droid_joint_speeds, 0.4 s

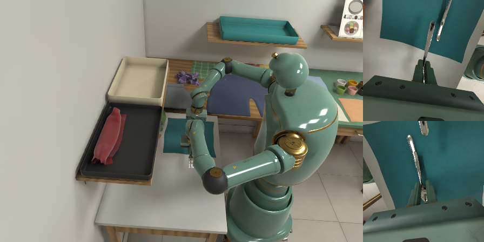R joints 97 31 -100 101 -115 83 -54, 490 -85 36, -3 18 -98, 99 16 0, 14. L joints 96 39 -93 111 110 -86 19, 479 109 68, 5 -21 -98, -98 -22 0, 6. Torso joints 248. Base. Camera 401 932 1028, 12 -73 -68, -98 -21 5

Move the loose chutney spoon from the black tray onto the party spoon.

[0.09, 0.08, 0.01, 0.09, 0.04, 0.08, -0.03, 0.87, 0.00, -0.06, 0.00, -0.03, 0.01, -0.01, 0.01, 0.95, 0.000, 0.000, 0.000, 0.000]
